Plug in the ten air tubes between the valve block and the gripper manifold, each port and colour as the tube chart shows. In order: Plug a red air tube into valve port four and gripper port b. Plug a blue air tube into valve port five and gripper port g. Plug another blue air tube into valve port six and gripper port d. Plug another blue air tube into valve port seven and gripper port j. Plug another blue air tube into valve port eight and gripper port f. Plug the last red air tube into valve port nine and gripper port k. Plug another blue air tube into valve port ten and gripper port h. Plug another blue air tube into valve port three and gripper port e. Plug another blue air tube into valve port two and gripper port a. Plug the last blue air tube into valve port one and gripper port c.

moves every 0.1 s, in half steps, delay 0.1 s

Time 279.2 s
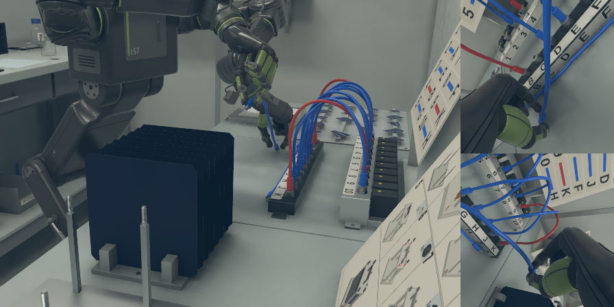C518 R511547486485583446596500473000t515536624i516557626m507545563r490543556l478542551e422500498 L530592556507596528403500526008t514470624i515437625m507457574r490459566l479460559e524514617

hold
hold
hold
hold
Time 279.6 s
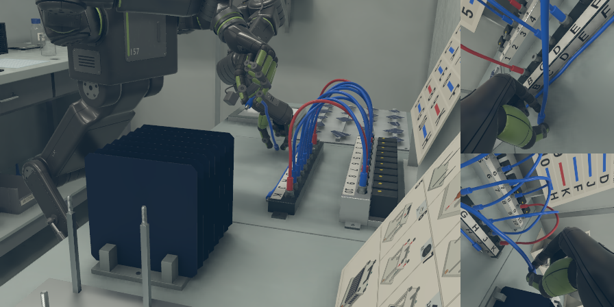C518 R511547486485583446596500473000t515536624i516557626m507545563r490543556l478542551e422500498 L530592556508596528403500526008t514470624i515437625m507457574r490459566l479460559e524514617

L498498504
hold
hold
L500498502
